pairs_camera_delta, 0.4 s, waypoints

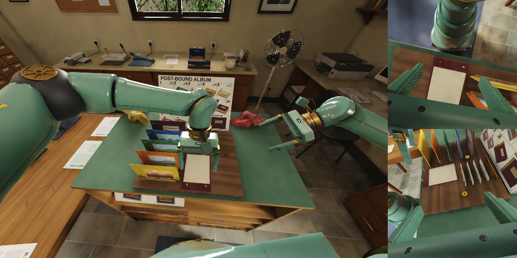R 279 28 492, -79 39 47, 6 -71 70, 110. L 14 126 438, -2 89 45, -100 -5 6, 100. Base. Head -7 46. Camera 570, 0 -70 -72

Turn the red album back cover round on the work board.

R: position x=+0 y=+0 z=+0 rotation rx=+0.0 ry=-0.1 rz=+0.1 | L: position x=-6 y=+89 z=+80 rotation rx=+0.2 ry=-0.1 rz=+0.1 | base forward=+0 left=+0 turn_left=+0.0 | head pan=+0.0 tilt=+0.1
